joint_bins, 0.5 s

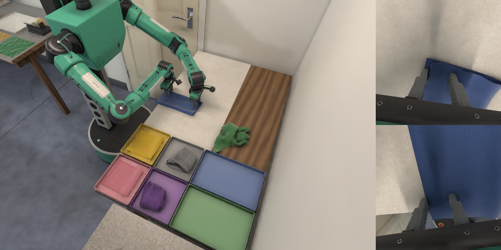R joints 59 12 -82 101 61 -89 84, 466 74 19, 0 12 -99, 1 -99 -12, 38. L joints 58 12 -63 71 49 -102 50, 664 67 19, 0 12 -99, 1 -99 -12, 38. Torso joints 621. Base. Camera 1018 -821 1013, -26 56 -79, 90 43 0

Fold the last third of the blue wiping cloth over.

128 132 128 131 129 129 128 88 128 126 128 127 128 127 129 88 128 128 128 128
